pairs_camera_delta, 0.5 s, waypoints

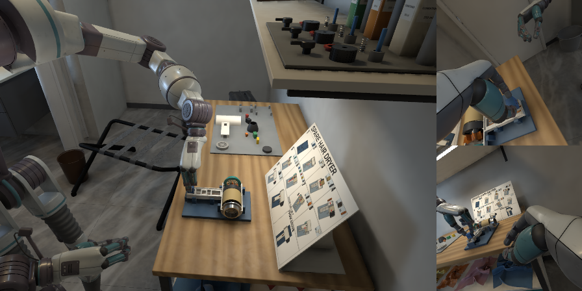R -283 279 764, 39 -1 92, 92 -2 -39, 6, tips 22 45 153, 30 71 155, 6 71 154. L -98 133 945, -1 83 56, 1 -56 83, 9, tips 22 -38 153, 24 -80 154, 9 -54 84. Base. Camera 728, 2 -83 -56

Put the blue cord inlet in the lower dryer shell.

R: position x=+0 y=+0 z=+0 rotation rx=-0.1 ry=+0.0 rz=-0.1 grip=+1 thumb thumb_x=+0 thumb_y=+0 thumb_z=-1 index index_x=+0 index_y=+0 index_z=+0 middle middle_x=+0 middle_y=+0 middle_z=+0 | L: position x=+1 y=+7 z=+11 rotation rx=-0.3 ry=+0.7 rz=+1.1 grip=-9 thumb thumb_x=+0 thumb_y=-5 thumb_z=-1 index index_x=+0 index_y=+4 index_z=-1 middle middle_x=+0 middle_y=+0 middle_z=+1 | base forward=+0 left=+0 turn_left=+0.0
